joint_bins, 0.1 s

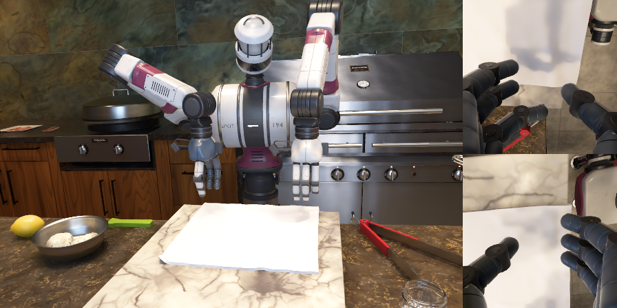R joints 141 29 55 118 119 65 77, 449 -115 95, 0 0 -100, -100 9 0, 45, tips 0 -32 145, 23 30 147, 0 30 147, -23 30 146. L joints 164 -1 12 115 -6 -41 10, 479 167 94, 0 0 -100, -100 10 0, 44, tips 0 32 145, 23 -30 147, 0 -30 147, -23 4 136. Torso joints 180. Camera 1416 134 436, -96 -17 -24, -16 99 -5

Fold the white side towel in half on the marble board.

128 127 127 129 127 127 131 87 128 130 128 128 127 128 128 127 128 128 127 128 128 128 128 130 128 130 128 83 128 126 128 128 130 128 128 130 128 128 107 136 128
